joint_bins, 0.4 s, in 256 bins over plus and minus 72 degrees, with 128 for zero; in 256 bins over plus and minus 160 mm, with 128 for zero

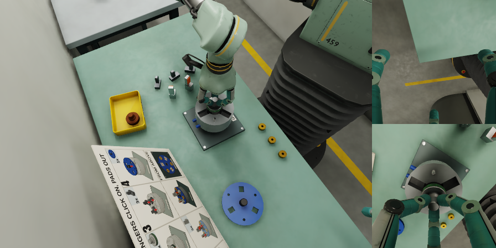R joints 110 42 -98 112 -109 108 54, 450 -191 146, 0 0 -100, -94 34 0, 11, tips 0 -14 146, 11 7 146, -12 7 147. L joints 121 50 -105 96 -111 120 -86, 487 304 217, 0 0 -100, 0 -100 0, 142, tips 0 82 147, 71 -41 147, -71 -41 147. Torso joints 281. Base. Camera 731 3 689, -28 -34 -90, -68 73 -6

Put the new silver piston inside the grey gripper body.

127 127 127 129 127 128 130 1 128 128 128 128 127 127 128 128 128 128 128 128 128 128 128 128 255 128 128 128 128 128 128 128 128 128 128 128 128 128
